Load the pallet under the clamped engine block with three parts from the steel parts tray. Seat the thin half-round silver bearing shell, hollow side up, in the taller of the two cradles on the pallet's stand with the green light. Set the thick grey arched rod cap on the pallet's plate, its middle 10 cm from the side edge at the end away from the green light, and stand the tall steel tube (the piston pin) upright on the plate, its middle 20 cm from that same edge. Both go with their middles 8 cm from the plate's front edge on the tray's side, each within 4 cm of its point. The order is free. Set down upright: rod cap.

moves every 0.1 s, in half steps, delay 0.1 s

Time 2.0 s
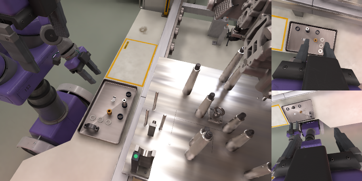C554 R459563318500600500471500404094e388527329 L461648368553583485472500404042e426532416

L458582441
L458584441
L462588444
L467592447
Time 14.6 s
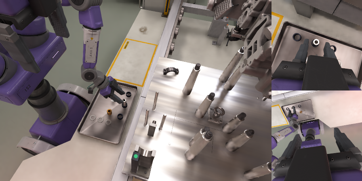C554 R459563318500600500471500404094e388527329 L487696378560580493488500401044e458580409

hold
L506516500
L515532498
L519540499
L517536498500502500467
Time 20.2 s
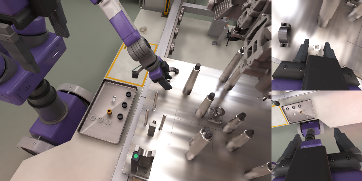C554 R459563318500600500471500404094e388527329 L541656372560580495491500400044e456568415

L448422523e466418534
L452418545
L463426565
L473440567
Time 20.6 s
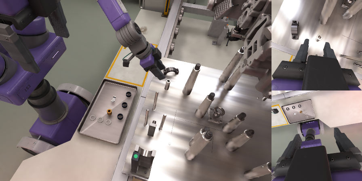C554 R459563318500600500471500404094e388527329 L531641377561579494491500400044e449552421

L480454559
L484468541
L491478525
L497490512
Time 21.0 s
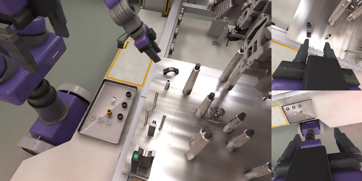C554 R459563318500600500471500404094e388527329 L526631389560579494491500400044e443542431

hold
hold
hold
R502518509500494500460
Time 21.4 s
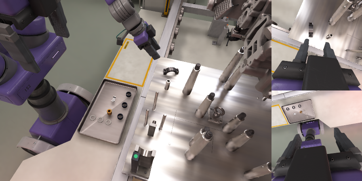C554 R459563318500600500471500404094e388527329 L526629391560580495491500400044e442541433

R504540522500484500460
R507566535500474500460
R510586546500468500460
R510598553500464500460
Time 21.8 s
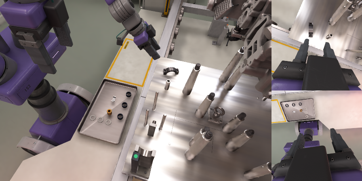C554 R460573324500600500484500401067e387526329 L526629391560580495491500400044e442541433

R510602553501462498472
R510602553501462498500
R510600553501462498500
R512600553501462498500
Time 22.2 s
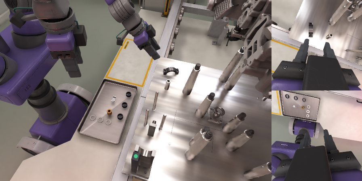C554 R462592334500600500509500400039e387526329 L526629391560580495491500400044e442541433

R512600555502462494500
R514600556502462492500
R512598553505462491500
R514598554508462488500
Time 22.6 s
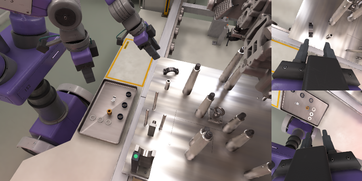C554 R465617347504600501540500408032e394529330 L526629391560580495491500400044e442541433

R513596551508464486500
R513592551511466484500
R513588551513466485500
R513586549515466483500
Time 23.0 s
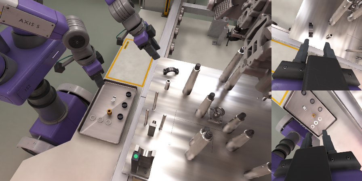C554 R468637358513599510563500422032e403534330 L526629391560580495491500400044e442541433

R513584549515468483500
R511582549517470484500
R511582549519470484500
R511584549521470485500
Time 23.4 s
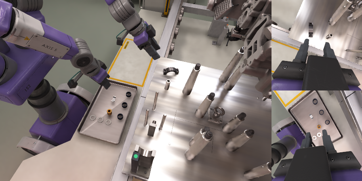C554 R470655369519595525579500439032e413544328 L526629391560580495491500400044e442541433

R511588551521468485500
R511594549522470487500
R510600546521472491500
R509604542517476492500
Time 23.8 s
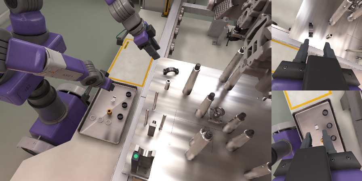C554 R472674380520587544591500459032e424563321 L526629391560580495491500400044e442541433

R508602538514480494500
R507590527509488496500
R506576516505494497500
R504554509
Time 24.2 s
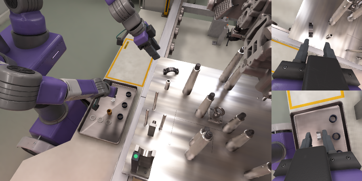C554 R474695387516582554596500471032e430590316 L526629391560580495491500400044e442541433

R501534504
R502516501500500500500
hold
R501500498
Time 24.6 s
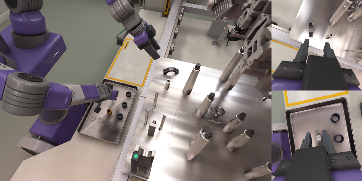C554 R474701388516582555596500471032e431598317 L526629391560580495491500400044e442541433

hold
R500502500
R501516504
R504530509
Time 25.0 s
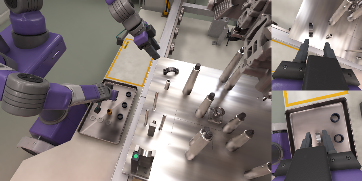C554 R474701388516582555596500471032e431599317 L526629391560580495491500400044e442541433

R503538513
R503536511
R502530509
R503520505
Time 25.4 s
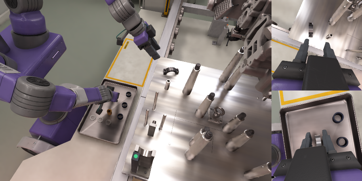C554 R475709391516582555596500472032e432605320 L526629391560580495491500400044e442541433

R501510502
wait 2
R500498500500500500480
hold
R500500500
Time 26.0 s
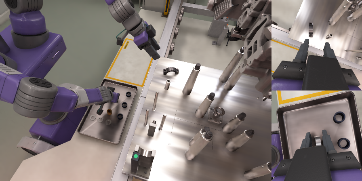C554 R475711391516582555596500471032e432608321 L526629391560580495491500400044e442541433

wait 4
R500500500500500500496
hold
hold
R500480500
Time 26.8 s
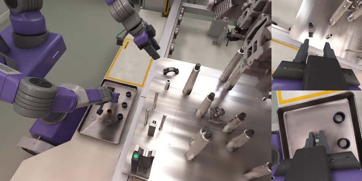C554 R475711391516582555596500471015e432608321 L526629391560580495491500400044e442541433

R501456498
R503426488500504500500
R506408472500506500500
R511404451502512501500
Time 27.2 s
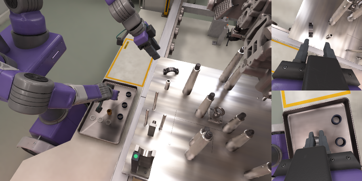C554 R475702390517582555595500470015e432599319 L526629391560580495491500400044e442541433

R514410435502516501500
R517416424502520499500
R516420419502520499500
R517422417502522501500
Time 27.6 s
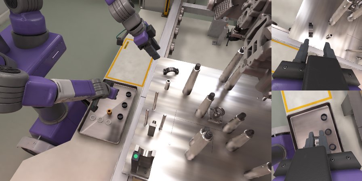C554 R478682377524581553591499459015e425582310 L526629391560580495491500400044e442541433

R519422416502524501500
R519422418502526501500
R519422418502528499500
R519422416501530498500
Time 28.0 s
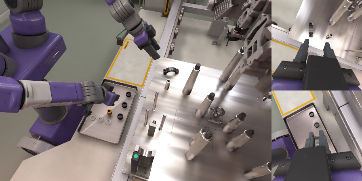C554 R481668362532581550584500446015e413571301 L526629391560580495491500400044e442541433

R519422416501532498500
R519424416502536499500
R519426418502538499500
R517428422500540500500
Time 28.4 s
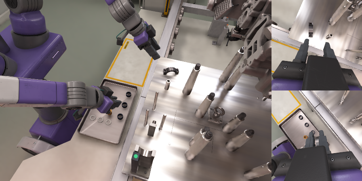C554 R486649342545580540567500426015e401559298 L526629391560580495491500400044e442541433

R516432426500540500500
R517436430501538498500
R515440430501538498500
R515440431501540498500
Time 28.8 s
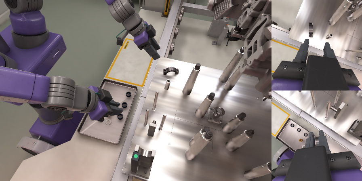C554 R489634326555579526543500410015e394548301 L526629391560580495491500400044e442541433

R515440431500540500500
R517442432498538499500
R521446431499538498500
R530452429501540498500
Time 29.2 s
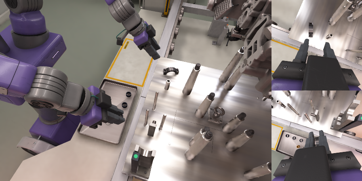C554 R492621311561579509515500401015e391540308 L526629391560580495491500400044e442541433

R542460429500540500500
R561474430498538499500
R574488433498534499500
R571504445498528499500
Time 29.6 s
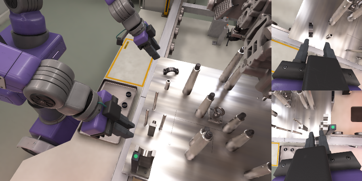C554 R501613296562578492486500401015e397539314 L526629391560580495491500400044e442541433

R559516460500520500500
R537524477500512500500
R520524489
R507514498
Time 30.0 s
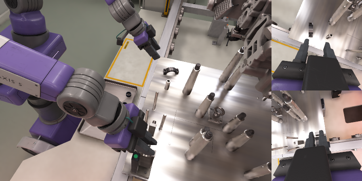C554 R513615287559579482471500404015e409547316 L526629391560580495491500400044e442541433

hold
hold
hold
R502510501
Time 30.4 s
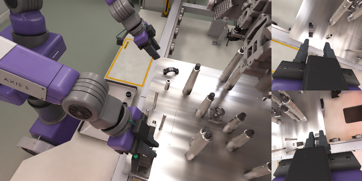C554 R514617286559578482471500404015e410549316 L526629391560580495491500400044e442541433

R502520501
R500524500
R499522502
R499516502
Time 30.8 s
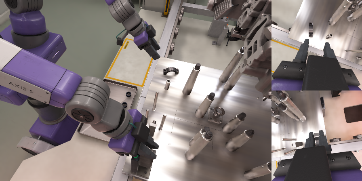C554 R514621286559578482471500404015e411550316 L526629391560580495491500400044e442541433

R500510500
R500506500
hold
hold
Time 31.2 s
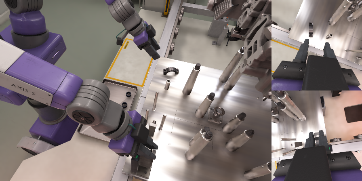C554 R514622287560578482471500404015e412550316 L526629391560580495491500400044e442541433

hold
R500504500500500500514
R500504500500500500512
hold
R501504498
hold
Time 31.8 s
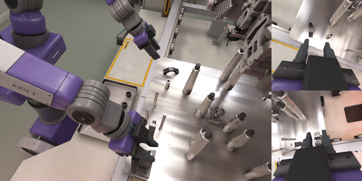C554 R514623287560578482471500404027e412550316 L526629391560580495491500400044e442541433

hold
R498490501e493498494
R493472502
R480448505
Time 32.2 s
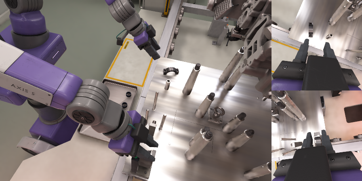C554 R514621287560578482471500404027e411550315 L526629391560580495491500400044e442541433

R463426513
R452416516
R446414516
R450424515
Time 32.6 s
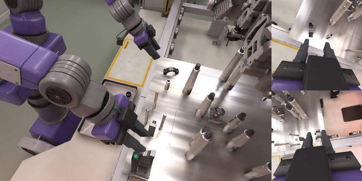C554 R506606289560578482471500404027e403541317 L526629391560580495491500400044e442541433

R457436513
R468452512
R479468507
R489482503
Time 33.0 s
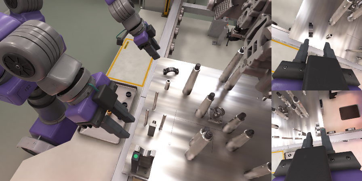C554 R497593292560578482471500404027e392533319 L526629391560580495491500400044e442541433

hold
hold
hold
hold
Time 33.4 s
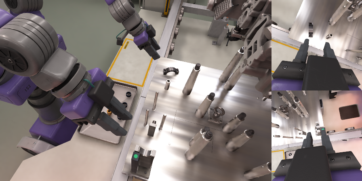C554 R497592292560578482471500404027e390532319 L526629391560580495491500400044e442541433

hold
R500500500
hold
hold
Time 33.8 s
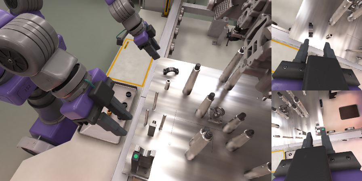C554 R497592292560578482471500404027e390532319 L526629391560580495491500400044e442541433

hold
